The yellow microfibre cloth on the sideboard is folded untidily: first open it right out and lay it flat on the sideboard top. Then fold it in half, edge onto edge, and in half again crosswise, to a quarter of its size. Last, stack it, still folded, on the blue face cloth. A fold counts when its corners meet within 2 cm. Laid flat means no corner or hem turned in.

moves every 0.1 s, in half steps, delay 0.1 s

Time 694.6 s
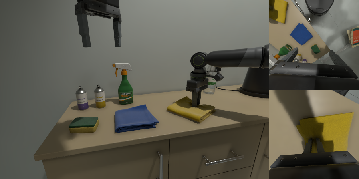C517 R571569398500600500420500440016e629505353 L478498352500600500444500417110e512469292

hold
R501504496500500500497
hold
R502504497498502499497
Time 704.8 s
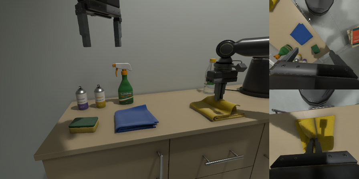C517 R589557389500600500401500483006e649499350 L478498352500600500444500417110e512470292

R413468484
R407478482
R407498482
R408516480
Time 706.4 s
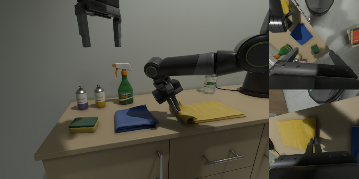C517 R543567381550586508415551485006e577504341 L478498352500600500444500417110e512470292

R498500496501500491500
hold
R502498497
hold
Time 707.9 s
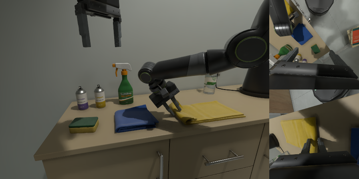C517 R543567381555583509418556486025e575503341 L478498352500600500444500417110e512470292

R494490495511496505500
R491484496514492508500
R489478495514486508500
R491476496507480508500
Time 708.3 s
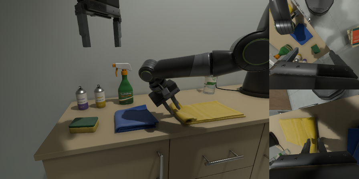C517 R541564381550584520416553485025e578505335 L478498352500600500444500417110e512470292

R494474498495472506500
R497474500488468506500
R497476500488466506500
R502480504489466505500
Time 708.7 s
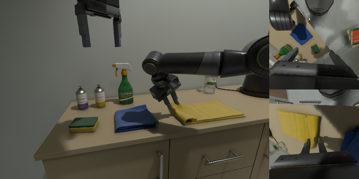C517 R540559381540588525420547463025e582508331 L478498352500600500444500417110e512470292

R505482504488466503500
R511484505486466505500
R514486508486468505500
R517490510486468505500
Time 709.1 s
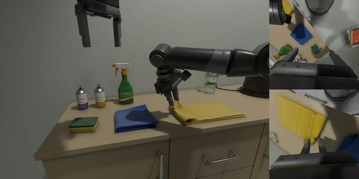C517 R541556383530592525431539439025e588510331 L478498352500600500444500417110e512470292

R520492510486466505500
R522494511488466506500
R522494511488468506500
R520496510488468503500
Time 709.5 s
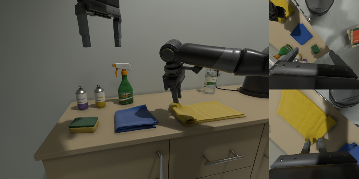C517 R546555386520596522448529420025e597511335 L478498352500600500444500417110e512470292

R521498508488466503500
R521500508486466505500
R521500508486466505500
R521502508488468506500
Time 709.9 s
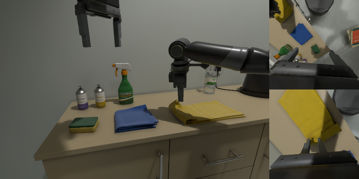C517 R550555388512598516471519406025e606511340 L478498352500600500444500417110e512470292

R521504508488468506500
R522508506486466505500
R522508506486466505500
R522506506486468505500
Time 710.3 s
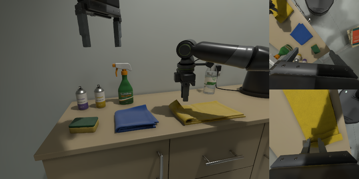C517 R555557390504600508496509400025e614510346 L478498352500600500444500417110e512470292

R521504508488470506500
R518504506489474505500
R513502502493480502500
R507500500496488502500
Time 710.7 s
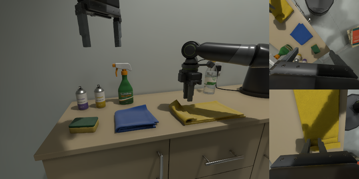C517 R559558392500600501515501401025e620508351 L478498352500600500444500417110e512470292

hold
hold
hold
R502514507500500500497
R505532516
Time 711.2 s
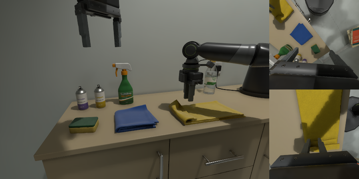C517 R559559393500600500517500402025e620507351 L478498352500600500444500417110e512470292

R502542521
R494544518
R476532505
R458516494
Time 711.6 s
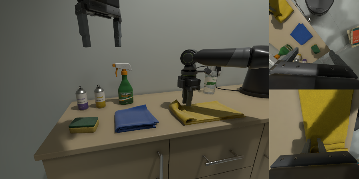C517 R559568397500600499517499402022e616507352 L478498352500600500444500417110e512470292

R449502488
R446494486502500501497
R449488485
R450482483
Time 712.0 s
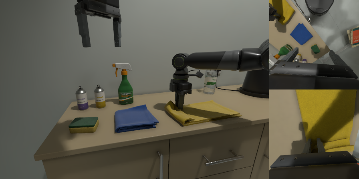C517 R547569395500600500517500402019e606508351 L478498352500600500444500417110e512470292

R452480477
R460482471
R470488456
R484496441
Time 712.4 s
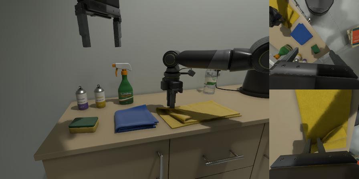C517 R537565390499600500517500402019e598508347 L478498352500600500444500417110e512470292

R497498433
R504494434
R506484438
R504472444
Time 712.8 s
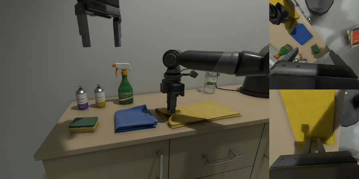C517 R537565376499600500517500402019e599512334 L478498352500600500444500417110e512470292

R500468456
R500472470
R499482484
hold
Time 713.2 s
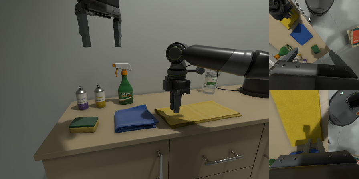C517 R537558368499600500517500402019e599512328 L478498352500600500444500417110e512469292

hold
hold
hold
R496516492501496498500
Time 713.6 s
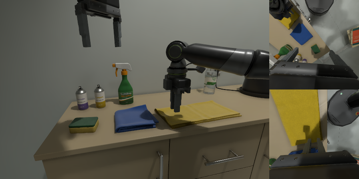C517 R537558368499600500517500402019e599512328 L478498352500600500444500417110e512470292

R491534489501492498500
R489542487500490500500
R491540491500492500500
R496534492
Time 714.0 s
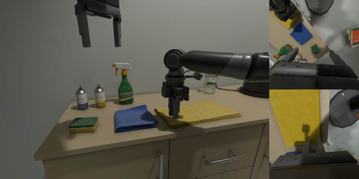C517 R535567366500600500524500403019e597512326 L478498352500600500444500417110e512470292

R499526494
hold
R501502498
hold
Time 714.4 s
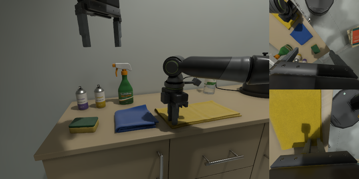C517 R534570365500600500524500403019e596512326 L478498352500600500444500417110e512470292

hold
R502502497500500500497
hold
R500500497
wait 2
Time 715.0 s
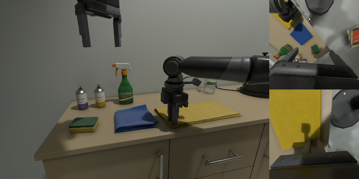C517 R534570365500600500524500403017e596512326 L478498352500600500444500417110e512469292

R502500497500500500497
hold
R502502497500500500497
hold
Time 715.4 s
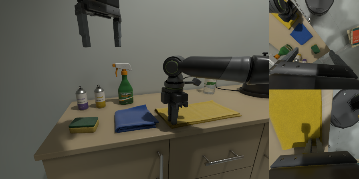C517 R534570365500600500524500403011e596512326 L478498352500600500444500417110e512469292

R502500497500500500497
hold
R501500498500500500497
hold
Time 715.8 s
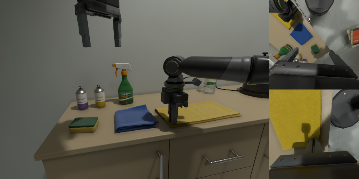C517 R534570365500600500524500403000e597512326 L478498352500600500444500417110e512469292

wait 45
R501500498500500500525
hold
hold
hold
hold
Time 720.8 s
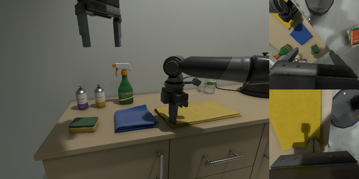C517 R534570365500600500524500403015e597512326 L478498352500600500444500417110e512469292

R502502497
hold
hold
R501500496500500500497
hold
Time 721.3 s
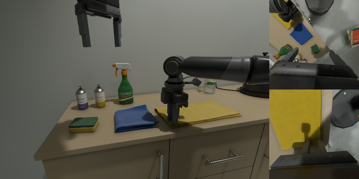C517 R534570365500600500524500403025e597512326 L478498352500600500444500417110e512469292

hold
R502502497500500500497
hold
R502500497498500499497
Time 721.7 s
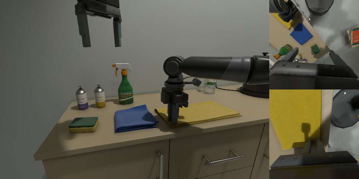C517 R534570365499600500524501403019e597512326 L478498352500600500444500417110e512469292

hold
R501502498500500500497
hold
R502500497501500498497
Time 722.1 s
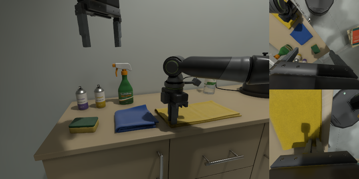C517 R534570365500600500524500403014e597512326 L478498352500600500444500417110e512469292

hold
R501502498500500500497
hold
hold
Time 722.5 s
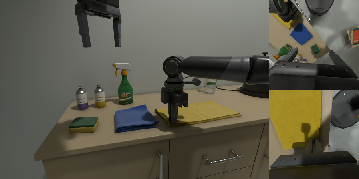C517 R534570365500600500524500403008e596512326 L478498352500600500444500417110e512469292

hold
hold
R501494498
R501486498
R500482500500500500497
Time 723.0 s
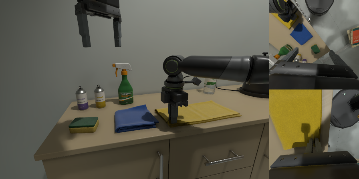C517 R534569366500600500524500403008e596512326 L478498352500600500444500417110e512469292

R500480500
hold
hold
R501498498
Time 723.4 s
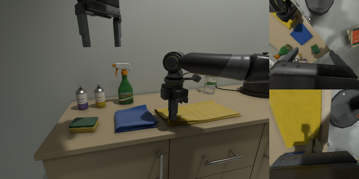C517 R534567366500600500524500403006e596512326 L478498352500600500444500417110e512470292

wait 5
R501496496
hold
R501498498
R501498498
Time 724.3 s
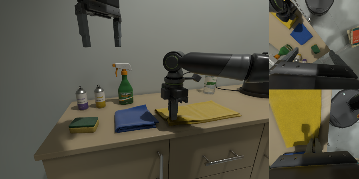C517 R534566366500600500524500403006e597512326 L478498352500600500444500417110e512470292

hold
hold
R500508497
R501516496
R501516496
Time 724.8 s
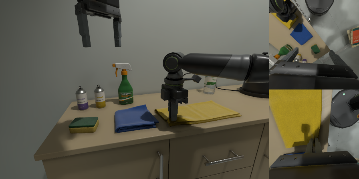C517 R534568366500600500524500403006e596512326 L478498352500600500444500417110e512470292

R502514497
R501508498
hold
hold
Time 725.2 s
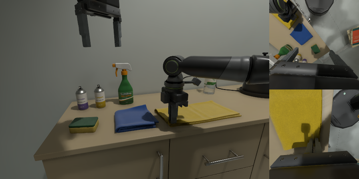C517 R534570366500600500524500403006e596512326 L478498352500600500444500417110e512469292

hold
R501502498500500500523
hold
hold
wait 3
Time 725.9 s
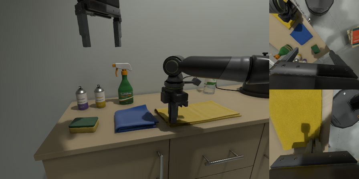C517 R534570366500600500524500403023e596512326 L478498352500600500444500417110e512469292

hold
R502500497
hold
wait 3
R502488497500500500494
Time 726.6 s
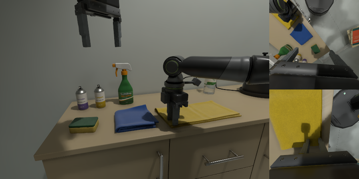C517 R534570366500600500524500403029e597512326 L478498352500600500444500417110e512469292

R502474497
R502468497500500500493
R505470496
R505482496
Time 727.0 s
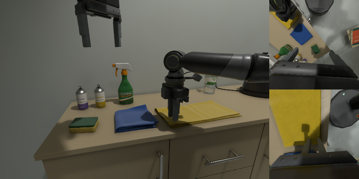C517 R535564365500600500524500403022e597512326 L478498352500600500444500417110e512470292

hold
hold
hold
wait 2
R500506497
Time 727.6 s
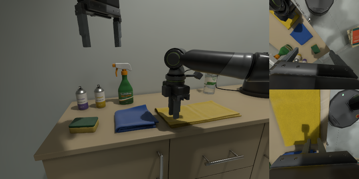C517 R535564365500600500524500403022e597512326 L478498352500600500444500417110e512470292

R498516499501502498500
R498520499
R497518500502502501500
R498516499500504503500
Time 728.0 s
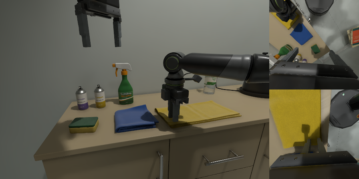C517 R535568366500600500523500403022e597512326 L478498352500600500444500417110e512470292

R500516500
hold
R501502498
hold
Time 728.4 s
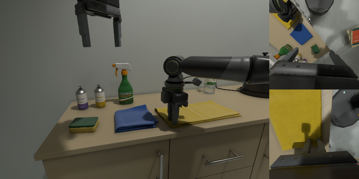C517 R534570366499600500522500402022e597512327 L478498352500600500444500417110e512470292

hold
R501500498501500498497
hold
hold
R501500498500500500500
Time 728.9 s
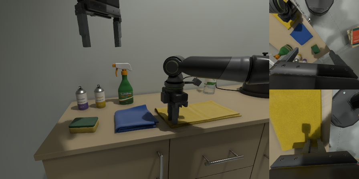C517 R534570366500600500521500402019e597512326 L478498352500600500444500417110e512469292

R501500498500500500497
hold
R501500498500500500497
hold
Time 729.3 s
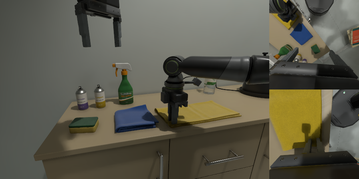C517 R534570366500600500521500402014e597512327 L478498352500600500444500417110e512469292

R500500497500500500497
hold
R502502497500500500497
hold
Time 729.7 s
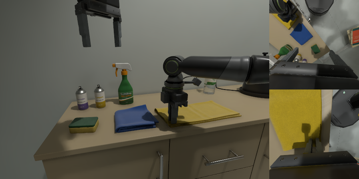C517 R534570366500600500521500402008e597512327 L478498352500600500444500417110e512469292

R501502498500500500497
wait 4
R500502497500500500507
hold
hold
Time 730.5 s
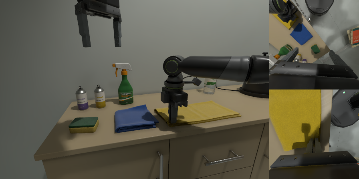C517 R534570366500600500521500402006e597512327 L478498352500600500444500417110e512469292

hold
hold
R502500497
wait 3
R501502498501500498518
hold
hold
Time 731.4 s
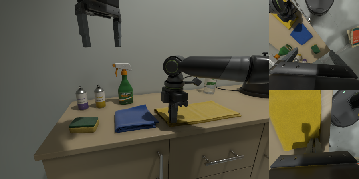C517 R534570366500600500521500402006e596512327 L478498352500600500444500417110e512469292

hold
hold
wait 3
R500494497500500500493
R501488496
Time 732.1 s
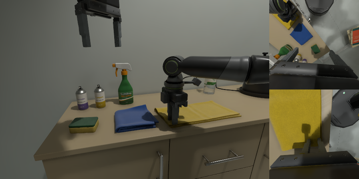C517 R534570366500600500521500402024e596512327 L478498352500600500444500417110e512469292

R501488498
R501492498
R500494497
hold
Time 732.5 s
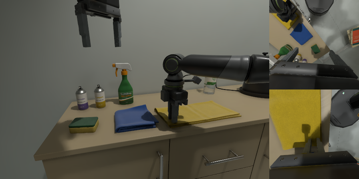C517 R535568366500600500521500402017e596512327 L478498352500600500444500417110e512470292

hold
hold
R501508498
R501514498
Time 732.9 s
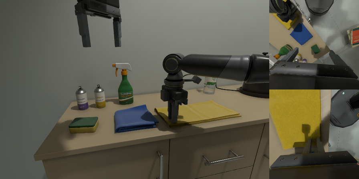C517 R534569366500600500521500402017e596512327 L478498352500600500444500417110e512470292

R502510497
hold
hold
hold
R501500498500500500497
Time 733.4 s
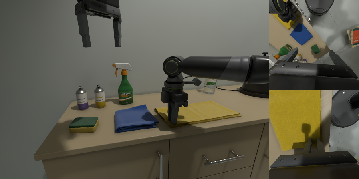C517 R534570366500600500521500402017e596512327 L478498352500600500444500417110e512470292

hold
hold
R502500497500500500497
hold
R501502498500500500497
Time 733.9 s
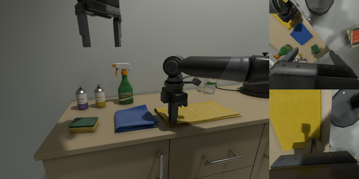C517 R534570366500600500521500402011e597512327 L478498352500600500444500417110e512469292

hold
R500500497500500500497
hold
hold
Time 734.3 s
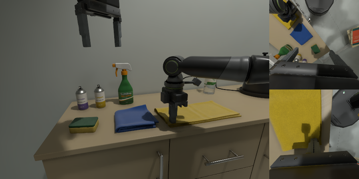C517 R534570366500600500521500402000e596512327 L478498352500600500444500417110e512469292

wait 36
R502500497
hold
hold
hold
hold
hold
hold
hold
hold
hold
hold
hold
hold
hold
R501490496504500501534
R500480493509500501500
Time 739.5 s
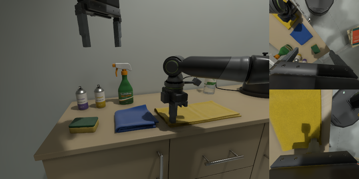C517 R534569366500600501521501402000e597512326 L478498352500600500444500417110e512470292

R498476489509500501500
R498478489507502500500
R500486493504502501500
hold
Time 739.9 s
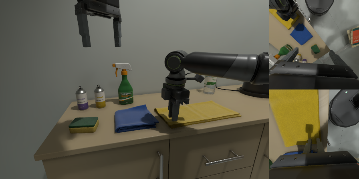C517 R534565364499600506520506402031e597513321 L478498352500600500444500417110e512470292

hold
hold
hold
hold
R500508497
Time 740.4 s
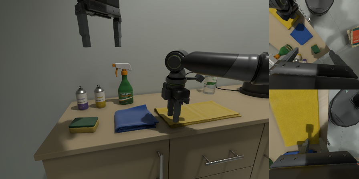C517 R534565365499600506520506402034e597513321 L478498352500600500444500417110e512469292

R501518496
R499522494500502500500
R499520494
R501512496
